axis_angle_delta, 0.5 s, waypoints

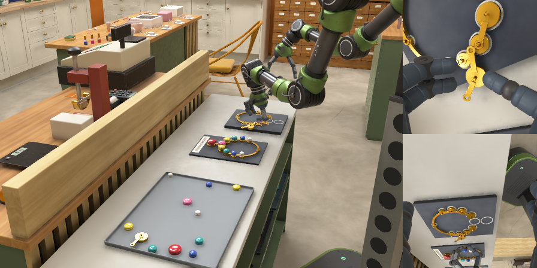R 700 -231 992, -14 22 -97, -84 -54 0, 126, tips 0 -75 146, 12 74 147, -12 74 147. L 558 78 885, 36 -21 -91, -93 3 -38, 25, tips 0 22 130, 12 -20 131, -12 -20 131. Base. Camera -712 1380 1608, 72 -57 -41, -62 -79 0

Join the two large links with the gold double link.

right position: 0.0 0.1 0.0
left position: 0.1 0.7 0.0; rotation: 0.25 -0.16 -0.95 36.7; gripper: 3.9; thumb: 0.0 0.7 0.0; index: 0.0 -0.7 0.0; middle: 0.0 -0.7 0.0
base: 0.0 0.0 0.0
